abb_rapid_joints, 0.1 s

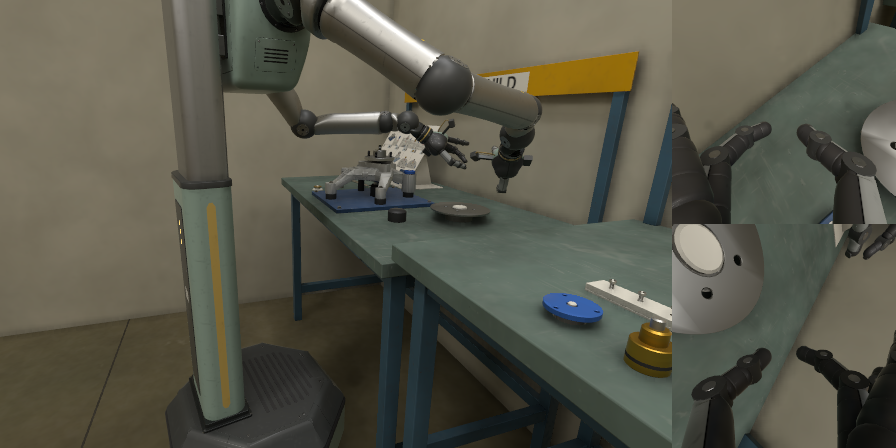R joints 33 49 -38 76 -44 3 44, 683 -280 905, 56 56 -61, 44 42 79, 25, tips 0 -22 145, 23 103 129, 0 21 146, -23 97 134. L joints 34 4 -38 73 -19 -38 95, 735 -80 935, 69 -47 -55, -71 -62 -35, 26, tips 0 23 145, 23 -101 130, 0 -21 147, -23 -102 129. Torso joints 814. Base. Camera -280 -1019 1088, 47 84 -28, 88 -48 1
T_ROB_R: MoveAbsJ [33.5,48.6,-37.7,76.2,-43.9,2.7,43.6], vmax, fine, tool0;
T_ROB_R: g_MoveTo 25.2;
T_ROB_R: Set_thumb [0.0,-22.3,144.7];
T_ROB_R: Set_index [23.0,102.8,128.9];
T_ROB_R: Set_middle [0.0,20.6,146.3];
T_ROB_R: Set_ring [-23.0,97.5,133.6];
T_ROB_L: MoveAbsJ [34.0,4.5,-38.0,73.1,-19.2,-37.6,95.3], vmax, fine, tool0;
T_ROB_L: g_MoveTo 25.7;
T_ROB_L: Set_thumb [0.0,22.7,144.8];
T_ROB_L: Set_index [23.0,-101.2,130.5];
T_ROB_L: Set_middle [0.0,-20.7,146.8];
T_ROB_L: Set_ring [-23.0,-102.4,129.2];
Set_torso [813.6];
Set_base [0.0,0.0,0.0];

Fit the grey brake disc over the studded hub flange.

T_ROB_R: MoveAbsJ [37.6,51.6,-43.5,70.7,-50.5,16.7,26.9], vmax, fine, tool0;
T_ROB_R: g_MoveTo 25.1;
T_ROB_R: Set_thumb [0.0,-22.2,144.9];
T_ROB_R: Set_index [23.0,103.4,129.1];
T_ROB_R: Set_middle [0.0,20.8,146.8];
T_ROB_R: Set_ring [-23.0,102.6,129.5];
T_ROB_L: MoveAbsJ [35.2,7.1,-41.2,72.9,-21.6,-33.1,91.9], vmax, fine, tool0;
T_ROB_L: g_MoveTo 25.5;
T_ROB_L: Set_thumb [0.0,23.4,144.9];
T_ROB_L: Set_index [23.0,-103.2,129.2];
T_ROB_L: Set_middle [0.0,-21.0,146.9];
T_ROB_L: Set_ring [-23.0,-102.7,128.8];
Set_base [0.1,0.0,0.0];
